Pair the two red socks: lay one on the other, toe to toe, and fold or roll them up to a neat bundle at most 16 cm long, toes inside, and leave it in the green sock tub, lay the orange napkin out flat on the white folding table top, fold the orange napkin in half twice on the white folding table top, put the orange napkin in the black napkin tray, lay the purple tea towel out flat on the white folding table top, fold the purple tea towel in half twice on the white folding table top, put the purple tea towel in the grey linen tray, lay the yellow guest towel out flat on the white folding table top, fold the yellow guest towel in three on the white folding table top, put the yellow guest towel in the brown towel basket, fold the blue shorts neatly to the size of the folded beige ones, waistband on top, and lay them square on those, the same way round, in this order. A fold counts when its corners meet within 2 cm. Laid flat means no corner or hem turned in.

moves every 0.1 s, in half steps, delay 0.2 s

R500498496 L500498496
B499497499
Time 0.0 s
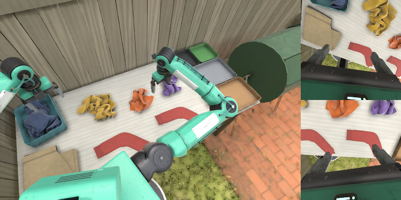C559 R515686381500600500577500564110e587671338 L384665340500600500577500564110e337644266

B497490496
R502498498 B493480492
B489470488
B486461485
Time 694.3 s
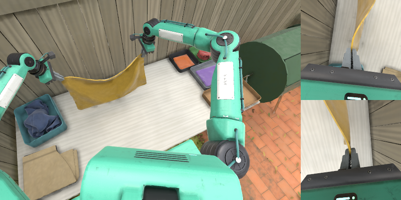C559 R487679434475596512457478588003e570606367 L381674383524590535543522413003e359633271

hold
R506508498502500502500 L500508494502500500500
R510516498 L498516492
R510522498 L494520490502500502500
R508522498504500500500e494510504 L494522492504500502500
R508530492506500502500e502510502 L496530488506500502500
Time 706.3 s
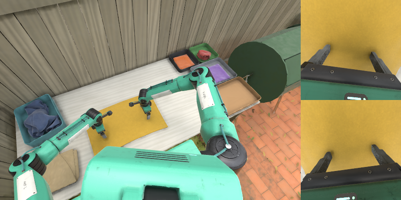C559 R491769383500600500456500590106e561654367 L419769348500600499544499410106e377681271

R500508500500498500500 L502508492500496500500
R496508506500494500500 L504508490500494500500
R494506514500488500500 L506506486500490500500
R488506522500482500500e476506499 L510508478500484500500
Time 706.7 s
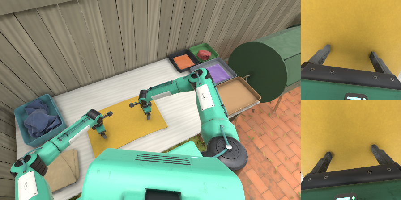C559 R491770383500600500456500590106e561656367 L419770348500600500545500411106e377682271

R483506528500478500500e470508499 L515508472498476500500
R477506534500472500500e466512497 L519506468498472500500
R473506537500468500500 L525506467500468500500
R469506539500466500500 L531506465500466500500
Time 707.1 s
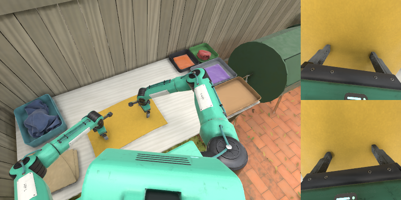C559 R488770388500600500445500584106e557656367 L421770344500600500555500416106e376683269

R465506539500464500500 L533506463500464500500
R461508537500464500500 L535506465500464500500
R459508535500464500500 L539508469500464498500
R457508531500464500500 L541506473500464500500
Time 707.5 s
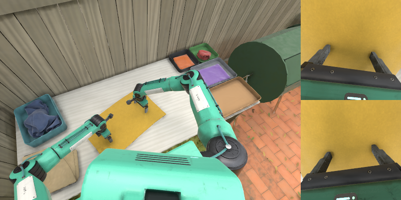C559 R482770396500600500427500568106e550659366 L426770338499600500573501432106e376686265

R455508529500464500500 L543506475498464500500
R451508525500464500500 L547506477498462500500e520522500
R450508519502464500500 L548506479500462500500e522522500
R450508515502462500500 L550506481500464500500e526524501
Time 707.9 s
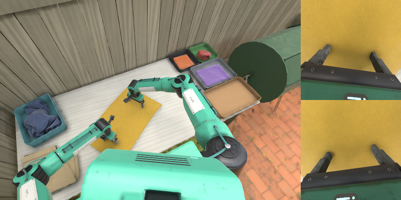C559 R473770403500600500412500547106e539663364 L434770333500600500588500453106e378691263

R452508511500462500500 L550506481500464500500
R452506507500464500500 L552506485500464500500
R452506503500464500500 L552506489498464500500
R454506495500464500500 L554506489498464500500
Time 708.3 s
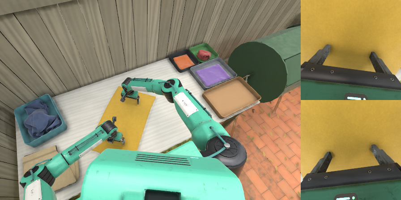C559 R463770408500600500403500523106e526667359 L444770329500600500597500478106e383695262

R458506485500466500500 L554506487500466500500
R460506477500466500500 L556506483500466500500
R463506471500466500500 L556508483500466500500
R467506469500468500500 L552506487500468500500
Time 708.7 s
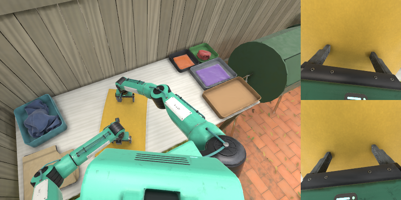C559 R453770408500600500400500498106e514670353 L455770328500600500600500503106e390701263

R469506469500470500500 L550506491500472500500
R473506469500472500500 L546506493500474500500e534518507
R475508469500474500500 L542506495500474500500
R479506472500478500500 L536506495498478500500
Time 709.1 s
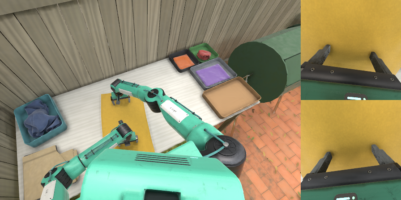C559 R445770404500600500403500475106e507672349 L465770325500600500597500525106e398706263

R481506472500482500500 L528506495498482500500
R487506474500484500500e482500488 L524506497500484500500
R491506476498486500500e484500490 L520506498500488500500
R496506482 L512506498500492500500
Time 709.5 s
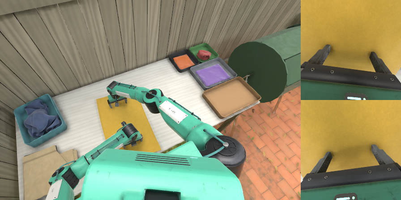C559 R440770399500600501408500460106e505672348 L473770325500600500591500540106e404709264

R500504488 L506504496
R502494492500498500500 L504494496
R504482490 L502480496
R510464490500502500500 L500464496500502500500
